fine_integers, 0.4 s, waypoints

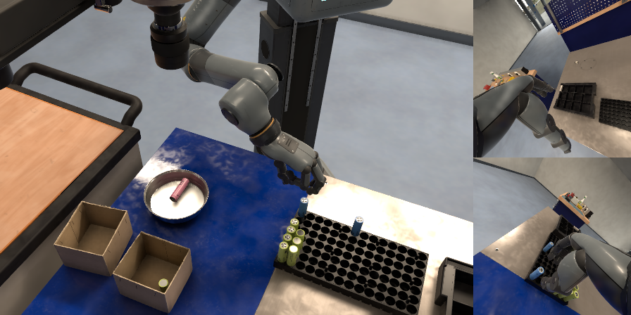R 450 -272 124, 9 9 -99, 71 70 13, 40, tips 17 19 123, 26 75 124, 6 75 125, -13 40 67. L 607 0 479, 0 0 -100, -100 0 0, 96, tips 17 13 122, 29 -106 123, 6 -107 125, -18 -107 121. Camera 993 -623 841, -65 25 -71, 35 94 1
45015,-27166,12427,11914,28505,1806,3978,1722,1897,12307,2614,7538,12428,560,7511,12457,-1310,4017,6675,60671,-47,47876,-22214,22208,7,9600,1684,1263,12196,2906,-10597,12349,560,-10689,12459,-1799,-10703,12099

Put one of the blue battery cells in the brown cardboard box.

45704,-25651,12462,11911,28462,1873,3977,1717,1825,12352,2589,7546,12425,560,7517,12453,-1320,4016,6686,60714,-88,47860,-22212,22213,-4,9600,1684,1263,12196,2906,-10597,12349,560,-10689,12459,-1799,-10703,12099
